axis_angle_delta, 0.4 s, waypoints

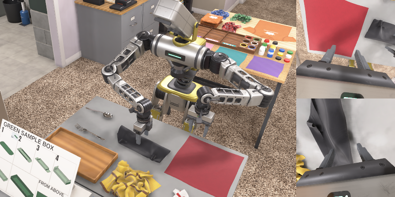R 429 6 850, 0 0 -100, -100 1 0, 68. L 391 277 1001, 0 -1 -100, 0 -100 1, 60. Base. Camera 1433 566 1952, -71 -38 -59, -50 86 5

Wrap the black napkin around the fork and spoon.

right position: 0.0 0.0 -1.2
left position: 0.0 0.0 0.0
base: 0.0 0.0 0.0
